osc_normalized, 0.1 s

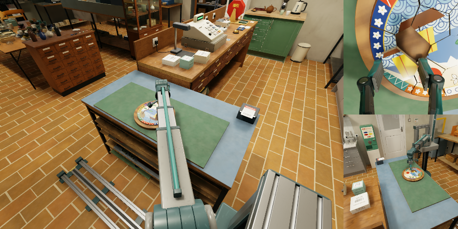R 522 -512 868, 0 0 -100, 95 -30 0, 55. Base. Camera 4 103 1601, 43 -60 -68, -81 -59 0

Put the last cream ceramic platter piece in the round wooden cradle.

[0.025, 0.017, -0.008, 0.001, 0.000, 0.004, -0.04, 0.000, 0.000, 0.000]
